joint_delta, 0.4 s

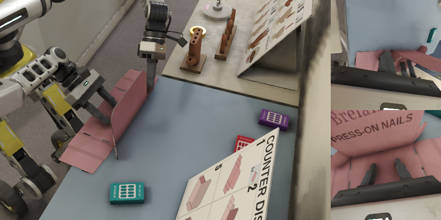R joints 95 11 -108 123 -145 88 -70, 420 35 17, 77 15 -62, 19 -98 0, 50. L joints 56 68 -54 117 93 -62 58, 439 193 27, 30 -55 -78, 18 -77 61, 0. Torso joints 257. Base. Camera 922 -432 753, -38 57 -73, 81 58 3

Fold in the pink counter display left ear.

R494500495494506491497500 L475532498586431558584500
